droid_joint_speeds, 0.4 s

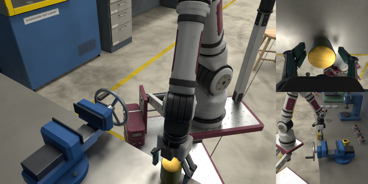R joints 71 15 34 137 -16 32 21, 561 -214 899, 0 1 -100, -71 -71 0, 95. Torso joints 355. Camera 959 -384 1491, -80 14 -59, 17 98 0

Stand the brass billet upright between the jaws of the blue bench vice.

[-0.01, 0.00, 0.00, 0.00, 0.00, 0.01, 0.01, 0.58, 0.000]
